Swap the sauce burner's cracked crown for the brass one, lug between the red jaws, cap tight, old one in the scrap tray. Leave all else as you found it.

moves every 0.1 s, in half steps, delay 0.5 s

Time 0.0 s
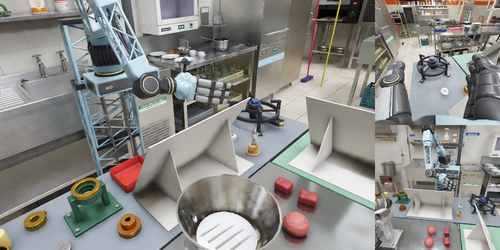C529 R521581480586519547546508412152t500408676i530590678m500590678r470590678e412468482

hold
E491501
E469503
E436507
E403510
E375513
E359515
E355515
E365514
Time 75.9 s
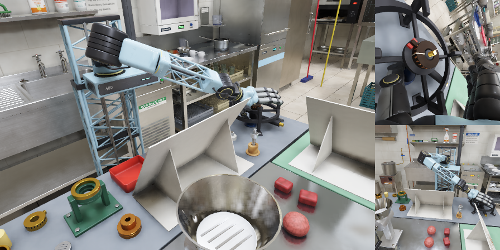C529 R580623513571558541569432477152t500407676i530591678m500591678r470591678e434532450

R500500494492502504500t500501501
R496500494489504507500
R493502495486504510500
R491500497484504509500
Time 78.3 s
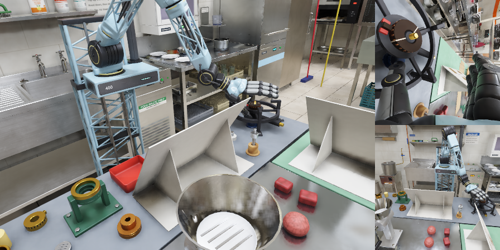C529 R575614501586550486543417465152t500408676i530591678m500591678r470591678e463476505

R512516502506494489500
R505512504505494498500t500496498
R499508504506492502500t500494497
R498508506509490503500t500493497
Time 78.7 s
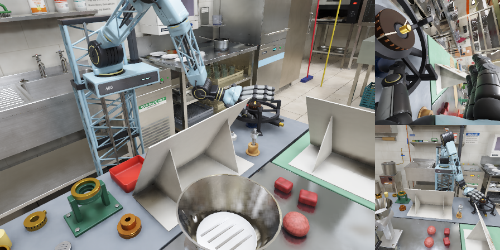C529 R576617498594529481520411459152t500409677i530591678m500591678r470591678e469488496

R499510508512488502500t500492496
R498510512514488503500t500490496
R500510513512490502500t500489495
R500508513509490503500t500489495
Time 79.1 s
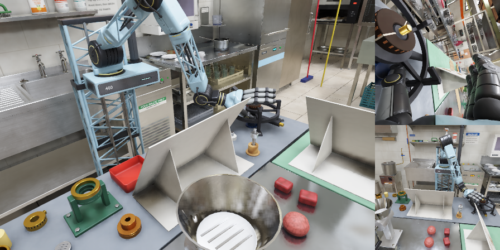C529 R578619498596525486517412456152t500412678i530591678m500591678r470591678e470495491

R499510510507490509500t500490495
R497508509504492512500t500489495
R495508507502492518500
R497508503498494525500t500490495
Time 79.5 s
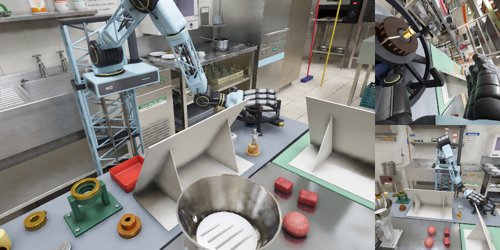C529 R578620500596527495521416450152t500411678i530591678m500591678r470591678e466495487

R496508501496496524500t500492495
R495506502496498516500
hold
Rt500494497
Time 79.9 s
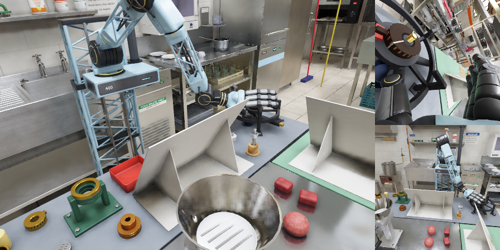C529 R578620502594533502529420447152t500408676i530591678m500591678r470591678e464494486

R496504501
R499502497504496499500t500495498e495506490
R503502491520490499500t500497498e481518465
R503502486530488498500t500499499e462536435
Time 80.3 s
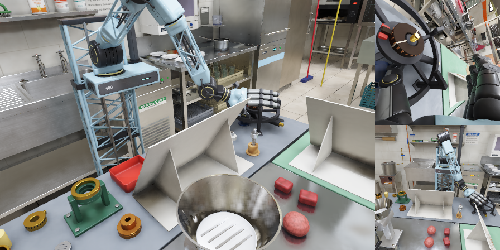C529 R578621502589545503540424449152t500405675i530591678m500591678r470591678e462488490

R501502485530488500500t500503501e450544425
R496504494527488503500t500505503e452542432
R494506504521488506500
R495508509519490507500
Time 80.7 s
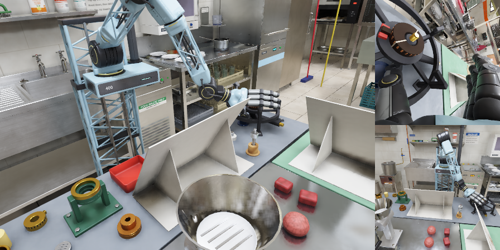C529 R578621502589545506541426447152t500402673i530591678m500591678r470591678e462488490

R496512511516492510500t500502501
R500512513511492510500
R503514514507492511500
R503516514504494512500
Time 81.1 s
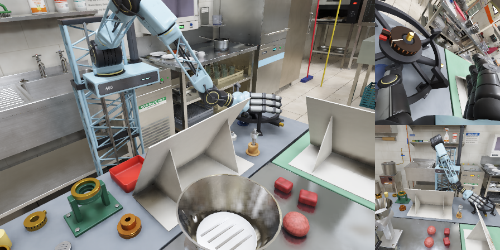C529 R578622500587543522547439436152t500404674i530591678m500591678r470591678e454496477

R507516511501496515500e504506499
R506516508494496517500e510498508
R503512503489496517500t500496498e516482521
R500510500485496518500e521472531
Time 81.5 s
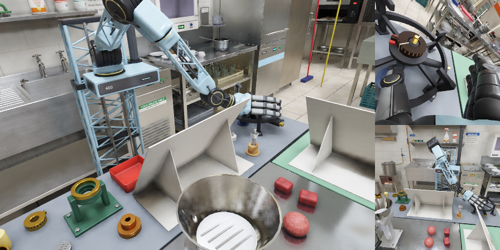C529 R578625503583547532555449434152t500407676i530591678m500591678r470591678e450501470

R498508495481498517500t500493497e519466535
R496502494482498515500e521462542
R495502496485498514500t500495498
R497504497485498514500t500496498
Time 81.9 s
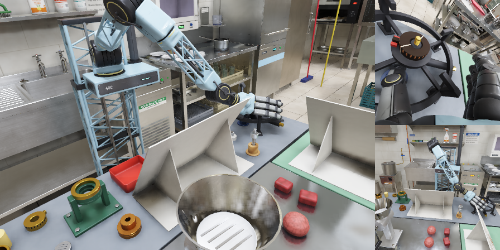C529 R579627505576556534562455435152t500412678i530591678m500591678r470591678e450502470

R497504497486500514500
R497500497489500513500
R499498497
Rt500500499
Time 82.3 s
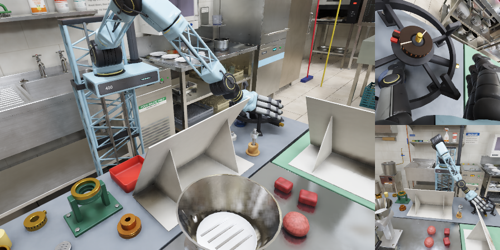C529 R578629505568568528568457441152t500407676i530591678m500591678r470591678e455495478

R499500497497500501500t500502501
Rt500502501
Rt500502502
R500498500500502500500t500502501
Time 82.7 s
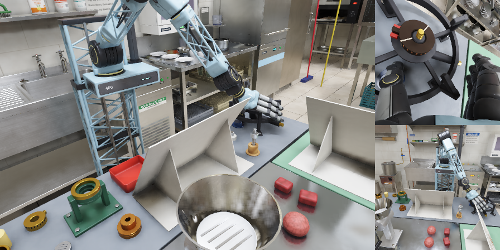C529 R578629504561576522572458445152t500404675i530591678m500591678r470591678e463487491

R498498499499506497500
R496498501496508499500t500501500e469516457
R487500500497508501500e470512464
R483506511499506504500e501490509
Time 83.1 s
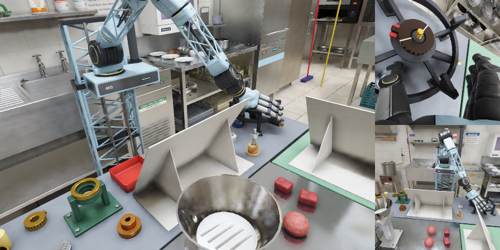C529 R578629503561577521572458445152t500406675i530591678m500591678r470591678e464485494

R485508514499506504500e534468561
R492498504496508501500e547454593
R498488495492510497500
R496486492487512500500
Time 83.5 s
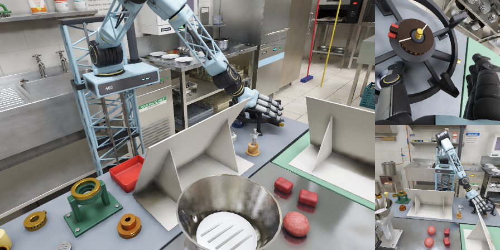C529 R577629503562577517570457443152t500408676i530591678m500591678r470591678e460487489

R494492498483512505500e534466599
R493494502480510510500e531472598
R492494499478510513500
R492494497478508515500
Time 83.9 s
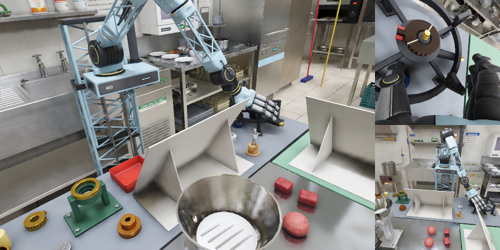C529 R574630504562578513567457439152t500408676i530591678m500591678r470591678e464482498

R494498498478508520500
R497502497479508524500
R499506496480506527500
R502506494481504529500t500499500
